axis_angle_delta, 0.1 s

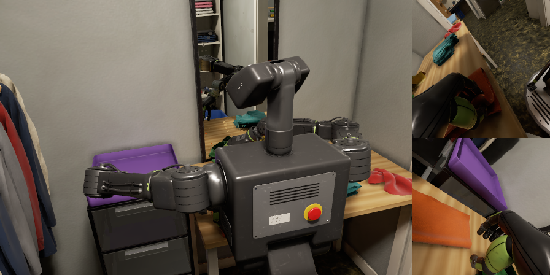R 579 -55 932, 30 7 -95, 34 93 17, 40, tips 15 20 124, 21 74 126, 4 75 125, -12 75 122, -27 77 109. L 287 71 816, 0 -6 -100, -1 100 -6, 1, tips 17 -46 118, 21 -61 123, 4 -64 123, -13 -65 122, -27 -68 109. Base. Camera -609 303 1580, 90 -18 -40, -22 -97 -6

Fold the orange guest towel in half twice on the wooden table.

right position: 0.0 0.0 0.0; gripper: 4.0; thumb: 0.0 0.0 0.0; index: 0.0 0.0 0.0; middle: 0.0 0.0 0.0; ring: 0.0 0.0 0.0; little: 0.0 0.0 0.0
left position: -0.1 -0.2 -0.1; rotation: 0.96 0.25 0.12 0.3; gripper: 0.0; thumb: 0.2 -1.4 -0.6; index: 0.0 1.1 -0.3; middle: 0.0 0.6 -0.1; ring: 0.0 0.3 0.0; little: 0.0 0.4 0.0
base: 0.0 0.0 0.0
